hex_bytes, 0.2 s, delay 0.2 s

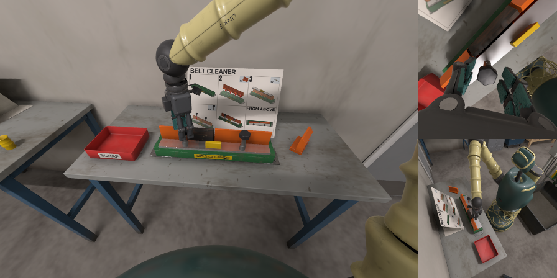R -92 342 435, 0 100 0, 43 0 -90, 57. Camera 1285, 0 67 75, 100 0 0

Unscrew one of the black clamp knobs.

7FC8027F97FF80B808BFC
